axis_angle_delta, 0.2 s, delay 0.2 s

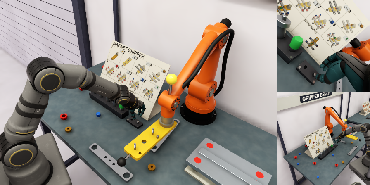R 551 71 66, 0 0 -100, 96 27 0, 20, tips 13 23 105, 18 56 105, 4 56 105. Base. Camera 146 -597 782, 42 68 -60, 86 -52 1

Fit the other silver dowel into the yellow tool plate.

position: 0.4 -0.1 -2.7; rotation: 0.25 -0.97 -0.07 0.4; gripper: 2.0; thumb: 0.0 0.0 0.0; middle: 0.0 0.0 0.0
base: 0.0 0.0 0.0
